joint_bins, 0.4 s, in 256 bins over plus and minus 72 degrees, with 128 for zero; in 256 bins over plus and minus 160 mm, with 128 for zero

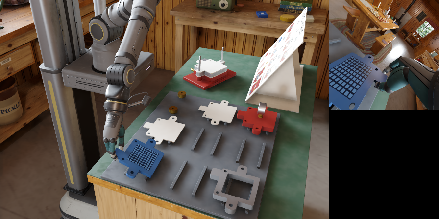R joints 9 49 -56 104 59 19 -5, 333 -433 56, 9 0 -100, 3 -100 0, 13, tips 13 21 104, 13 56 105, 5 38 52. Torso joints 580. Base. Camera 720 -1025 657, -32 77 -55, 93 38 -1

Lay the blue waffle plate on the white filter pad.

122 129 120 124 122 136 137 0 128 128 128 128 128 128 128 128 128 128 128 128 128
